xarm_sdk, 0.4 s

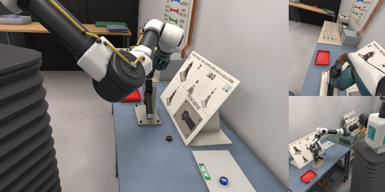R 476 -357 207, -6 36 -93, 99 16 -1, 43, tips 15 18 124, 24 76 126, 6 76 125, -10 41 65, -21 39 59. Base. Camera -329 -638 507, 84 31 -43, 37 -93 6
arm.set_servo_cartesian([476.3, -356.7, 206.7, -179.5, -21.5, 98.8])
arm.set_gripper_position(384)
arm.move_thumb(15.0, 17.7, 124.2)
arm.move_index(23.6, 76.0, 125.6)
arm.move_middle(6.1, 76.0, 125.0)
arm.move_ring(-9.7, 40.6, 65.3)
arm.move_little(-20.9, 38.8, 59.2)
base.move(0.0, 0.0, 0.0)

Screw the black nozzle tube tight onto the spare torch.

arm.set_servo_cartesian([479.8, -356.2, 207.2, -179.8, -21.9, 140.0])
arm.set_gripper_position(381)
arm.move_thumb(15.1, 17.6, 124.2)
arm.move_index(23.6, 76.3, 125.5)
arm.move_middle(6.2, 75.5, 125.7)
arm.move_ring(-9.7, 40.6, 66.2)
arm.move_little(-20.7, 38.8, 59.2)
